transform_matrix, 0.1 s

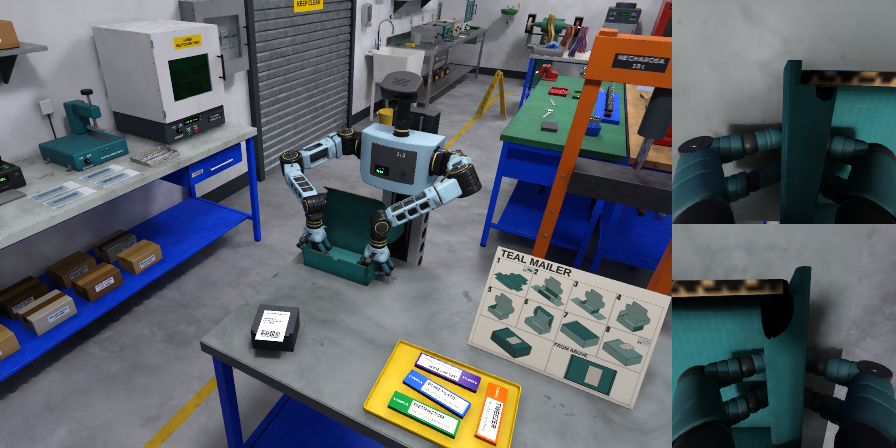R 509 -124 0, 0 0 -100, 3 -100 0, 6, tips 19 -11 107, 19 11 108, -19 12 108, -19 -10 108. L 500 127 1, 0 -1 -100, 6 -100 1, 5, tips 19 14 107, 19 -8 104, -19 -8 104, -19 12 105. Base. Camera 1651 610 950, -75 -42 -51, -50 86 2
right matrix: 0.999 0.035 0.004 0.509 0.035 -0.999 0.002 -0.124 0.004 -0.002 -1.000 0.000; gripper: 0.006; thumb: 0.019 -0.011 0.107; index: 0.019 0.011 0.108; middle: -0.019 0.012 0.108; ring: -0.019 -0.010 0.108
left matrix: 0.998 0.063 0.001 0.500 0.063 -0.998 -0.007 0.127 0.000 0.007 -1.000 0.001; gripper: 0.005; thumb: 0.019 0.014 0.107; index: 0.019 -0.008 0.104; middle: -0.019 -0.008 0.104; ring: -0.019 0.012 0.105
base: 0.000 0.000 0.000

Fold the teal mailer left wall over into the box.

right matrix: 0.999 0.035 0.003 0.509 0.035 -0.999 -0.001 -0.124 0.002 0.001 -1.000 -0.007; gripper: 0.000; thumb: 0.019 0.000 0.097; index: 0.019 -0.007 0.091; middle: -0.019 -0.007 0.090; ring: -0.019 0.007 0.091
left matrix: 0.998 0.060 0.002 0.500 0.060 -0.998 0.000 0.126 0.002 0.001 -1.000 -0.004; thumb: 0.019 0.015 0.107; index: 0.019 -0.007 0.104; middle: -0.019 -0.007 0.103; ring: -0.019 0.009 0.104
